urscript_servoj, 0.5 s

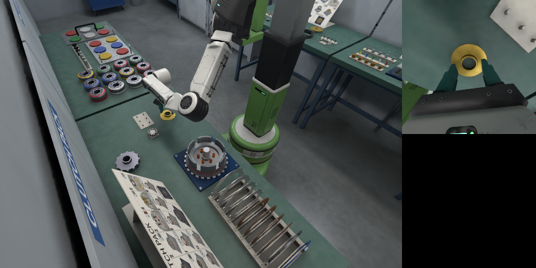R joints -35 59 114 116 -52 -85 46, 573 -174 893, 0 1 -100, 70 -71 -1, 56. Torso joints 575. Base. Camera 942 669 1721, -39 -53 -75, -81 58 1
servoj([-0.6106, 1.0344, 1.9963, 2.0172, -0.9060, -1.4780, 0.8077])
rq_move(104)
set_torso([0.575])
set_base([0.000, 0.000, 0.0000])

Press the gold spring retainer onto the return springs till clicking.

servoj([-0.6262, 1.0260, 2.0155, 1.9976, -0.8921, -1.4445, 0.8271])
